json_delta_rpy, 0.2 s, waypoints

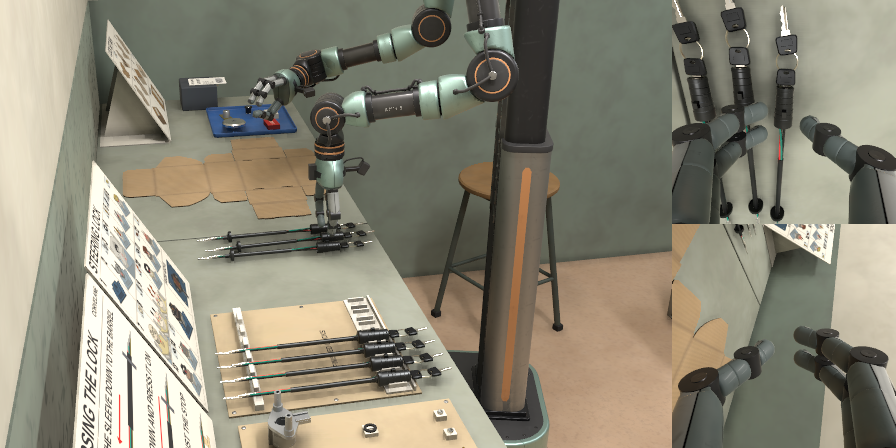R 508 -41 198, 47 86 -21, -1 24 97, 16, tips 0 -17 145, 12 16 147, -12 16 147. L 308 317 62, 0 0 -100, -30 95 0, 27, tips 0 23 145, 12 -22 146, -12 -22 146. Base. Camera 173 1970 804, 7 -91 -41, -100 -8 1

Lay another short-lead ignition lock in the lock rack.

{"right": {"position": {"x": -0.3, "y": 4.0, "z": 0.0}, "rotation": {"roll": -0.2, "pitch": 0.0, "yaw": -0.1}, "grip": 0.14, "thumb": {"thumb_x": 0.0, "thumb_y": -0.6, "thumb_z": 0.9}, "index": {"index_x": 0.0, "index_y": 0.7, "index_z": 0.0}, "middle": {"middle_x": 0.0, "middle_y": -0.3, "middle_z": -0.1}}, "left": {"position": {"x": -0.2, "y": 2.0, "z": 0.0}, "rotation": {"roll": -0.3, "pitch": 0.0, "yaw": 0.1}, "thumb": {"thumb_x": 0.0, "thumb_y": -0.8, "thumb_z": 0.0}, "index": {"index_x": 0.0, "index_y": 0.9, "index_z": -0.1}, "middle": {"middle_x": 0.0, "middle_y": -0.1, "middle_z": -0.1}}, "base": {"forward": -0.2, "left": 0.9, "turn_left": 0.0}}
